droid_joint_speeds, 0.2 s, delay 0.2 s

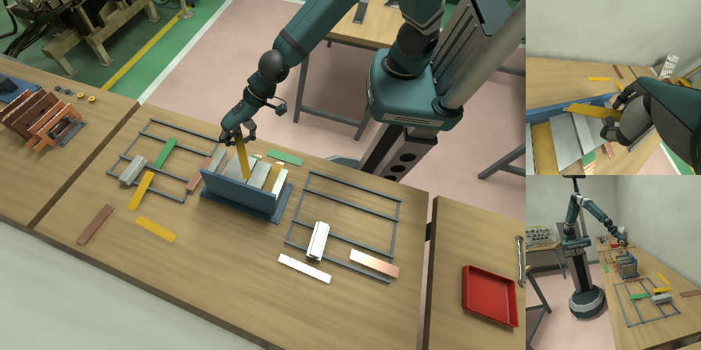R joints -38 31 98 12 15, 536 406 244, -8 14 -99, 90 44 -1, 11, tips 17 28 107, 18 64 108, 7 44 67. Torso joints 743. Base. Camera 382 833 842, 10 -49 -87, -98 -19 -1

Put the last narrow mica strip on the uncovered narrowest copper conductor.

[0.13, 0.04, 0.20, -0.44, 0.53, 0.92, 0.000, 0.000, 0.000, 0.000, 0.000, 0.000, 0.000, 0.000, 0.000, 0.000, 0.000, 0.000, 0.00]
